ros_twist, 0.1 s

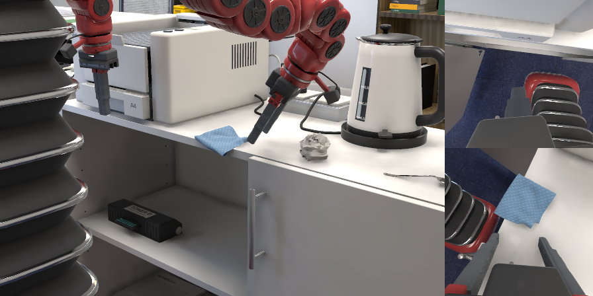R 464 -50 834, -12 50 -85, 95 30 4, 64. L 336 300 848, 9 2 -100, 21 -98 0, 0. Camera -491 -834 1180, 70 65 -29, 68 -73 0

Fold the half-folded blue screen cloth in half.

right_twist: {linear: {x: 0.004, y: 0.021, z: 0.005}, angular: {x: -0.20, y: -0.25, z: 0.62}}
right_gripper: {position: 0.061}
left_twist: {linear: {x: 0.000, y: 0.000, z: 0.000}, angular: {x: 0.00, y: 0.00, z: 0.00}}
left_gripper: {position: 0.000}
